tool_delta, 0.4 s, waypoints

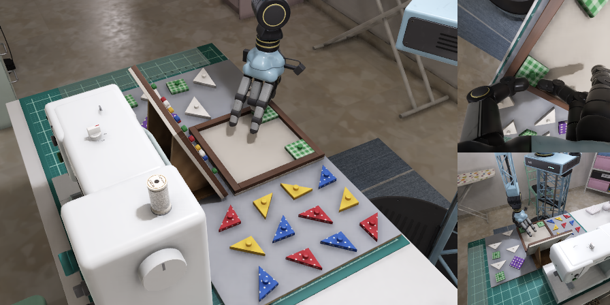R 80 803 1027, -4 100 -7, -48 -8 -87, 14, tips 0 -20 158, 30 113 166, 0 17 160, -30 113 166. Camera 863, -1 69 72, 100 2 0

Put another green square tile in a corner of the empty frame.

R362517490499502475508t500497500i500511491m500504500r500511491
